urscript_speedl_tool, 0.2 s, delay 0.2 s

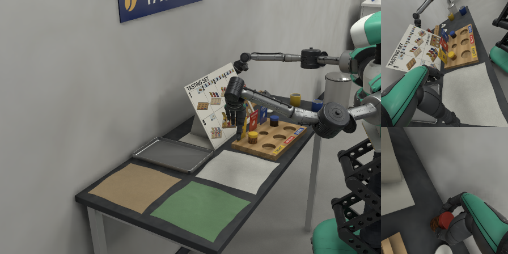R 169 795 2125, 0 100 0, -100 0 -4, 32, tips 15 22 124, 23 67 125, 6 71 125, -9 40 60, -21 40 54. L 160 654 1374, 0 100 0, -16 0 -99, 96, tips 15 12 123, 21 -106 124, 4 -106 125, -13 -107 122, -28 -104 102. Base. Camera 1676, -1 42 91, 100 3 0

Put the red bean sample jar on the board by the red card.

speedl(in_tool([0.023, -0.093, -0.055, -0.01, 0.00, -0.21]), a=5) # right
rq_move(209) # right
set_thumb([0.000, 0.000, 0.000]) # right
set_index([0.000, 0.000, 0.000]) # right
set_middle([0.000, 0.000, 0.000]) # right
set_ring([-0.002, 0.003, -0.005]) # right
set_little([0.000, 0.000, 0.000]) # right
speedl(in_tool([0.000, 0.000, 0.000, 0.00, 0.00, 0.00]), a=5) # left
rq_move(0) # left
set_thumb([0.000, 0.000, 0.000]) # left
set_index([0.000, 0.000, 0.000]) # left
set_middle([0.000, 0.000, 0.000]) # left
set_ring([0.000, 0.000, 0.000]) # left
set_little([0.000, 0.000, 0.000]) # left
set_base([0.000, 0.000, 0.00])
